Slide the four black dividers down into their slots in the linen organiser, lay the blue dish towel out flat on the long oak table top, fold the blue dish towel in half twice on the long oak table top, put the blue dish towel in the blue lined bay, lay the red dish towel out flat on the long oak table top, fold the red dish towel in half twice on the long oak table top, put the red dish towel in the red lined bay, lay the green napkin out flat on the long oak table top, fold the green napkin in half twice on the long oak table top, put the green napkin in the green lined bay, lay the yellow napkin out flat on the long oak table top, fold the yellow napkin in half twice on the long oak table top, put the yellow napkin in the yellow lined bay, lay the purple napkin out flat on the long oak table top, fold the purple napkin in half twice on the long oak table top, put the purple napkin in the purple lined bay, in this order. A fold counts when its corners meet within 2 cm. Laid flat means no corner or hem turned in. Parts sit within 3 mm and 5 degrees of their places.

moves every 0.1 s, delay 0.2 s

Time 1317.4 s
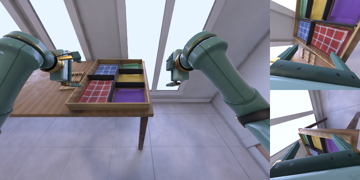C542 R543560347496572569497569428110e599564288 L434560346503572570504569428110e388567273 E500542

hold
hold
hold
hold
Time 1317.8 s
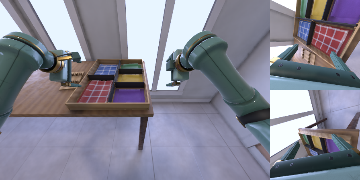C542 R543560348496572569497569428110e599564288 L433560346503572570504570428110e388567273 E500542

hold
hold
hold
hold
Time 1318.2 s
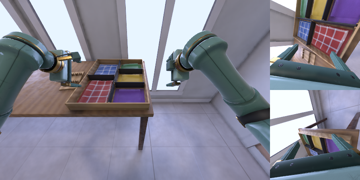C542 R543560348496572569497569428110e599564288 L433560346503572570504570428110e388567273 E500542

hold
hold
hold
hold
hold
hold
hold
R500499499501500500500
done
